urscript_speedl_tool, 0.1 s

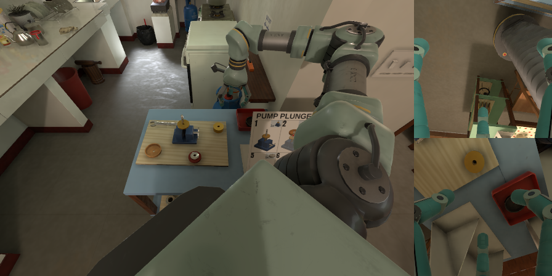R 107 454 551, 1 100 1, 87 -1 49, 83, tips 0 -50 147, 43 25 147, -43 25 146. L -434 238 70, 0 100 0, 75 0 66, 142, tips 0 82 147, 71 -41 147, -71 -41 147. Base. Head -41 53. Camera 666, 0 80 60, 100 0 0

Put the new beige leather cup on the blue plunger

speedl(in_tool([0.033, -0.234, -0.008, 0.00, 0.00, 0.00]), a=5) # right
rq_move(105) # right
set_thumb([0.000, 0.000, 0.000]) # right
set_index([0.000, 0.000, 0.000]) # right
set_middle([0.000, 0.000, 0.000]) # right
speedl(in_tool([0.000, 0.000, 0.000, 0.00, 0.00, 0.00]), a=5) # left
rq_move(0) # left
set_thumb([0.000, 0.000, 0.000]) # left
set_index([0.000, 0.000, 0.000]) # left
set_middle([0.000, 0.000, 0.000]) # left
set_base([0.000, 0.000, 0.00])
set_head([0.00, 0.00])
